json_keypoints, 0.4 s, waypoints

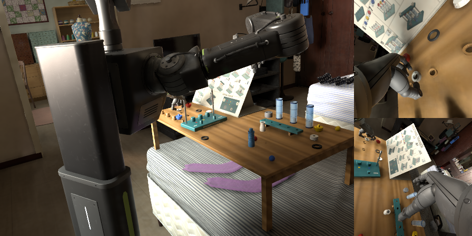R 538 -280 483, 0 0 -100, 94 34 0, 81, tips 13 -10 103, 18 89 104, 3 89 105, -11 90 102, -24 88 86. L 698 208 228, 6 16 -98, -95 32 0, 22, tips 13 -15 91, 14 -64 92, 5 -36 63, -8 -34 56, -18 -33 50. Base. Camera -618 -662 698, 79 53 -31, 53 -84 -10
{"right": {"points": [538.2, -280.5, 603.5, 490.6, -297.1, 483.5, 585.3, -263.3, 483.4], "thumb": [12.6, -10.3, 103.3], "index": [17.7, 89.0, 104.3], "middle": [3.3, 89.5, 105.3], "ring": [-10.5, 89.9, 102.2], "little": [-23.7, 87.8, 85.8]}, "left": {"points": [691.3, 187.7, 345.7, 678.1, 214.2, 227.5, 718.0, 200.8, 227.5], "thumb": [13.4, -15.3, 90.8], "index": [13.9, -63.9, 91.7], "middle": [4.8, -36.3, 62.6], "ring": [-8.3, -33.7, 55.6], "little": [-17.9, -32.9, 50.1]}, "base": [0.0, 0.0, 0.000]}

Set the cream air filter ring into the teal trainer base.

{"right": {"points": [538.0, -280.6, 603.5, 490.4, -297.2, 483.6, 585.1, -263.4, 483.5]}, "left": {"points": [691.1, 187.3, 330.6, 677.8, 213.8, 212.4, 717.9, 200.3, 212.4], "index": [13.9, -64.0, 91.8], "middle": [4.8, -36.3, 62.7], "little": [-17.7, -32.9, 50.1]}, "base": [0.0, 0.1, 0.001]}
